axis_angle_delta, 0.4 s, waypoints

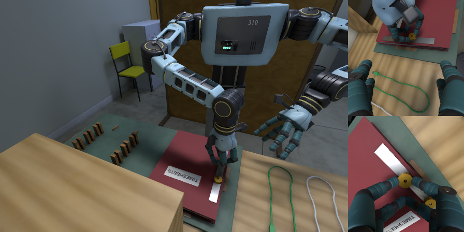R 505 -65 66, 1 0 -100, 81 58 0, 17, tips 19 -18 129, 19 16 129, -19 4 125, -19 -5 125. L 476 81 140, 33 -59 -73, -93 -5 -37, 112, tips 18 66 131, 19 -66 131, -19 -67 131, -19 66 131. Base. Camera 901 -129 519, -80 -17 -57, -18 98 -5

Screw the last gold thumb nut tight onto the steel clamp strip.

right position: 0.1 0.0 -0.3; rotation: -0.47 0.87 0.11 0.1; gripper: 0.3; thumb: 0.0 2.5 -1.2; index: 0.0 -3.8 -2.7; middle: 0.0 -2.3 -1.6; ring: 0.0 2.4 -1.6
left rotation: 0.76 -0.64 0.11 0.1; thumb: 0.0 0.0 0.0; index: 0.0 0.0 0.0; middle: 0.0 0.0 0.0; ring: 0.0 0.0 0.0
base: 0.0 0.0 0.0
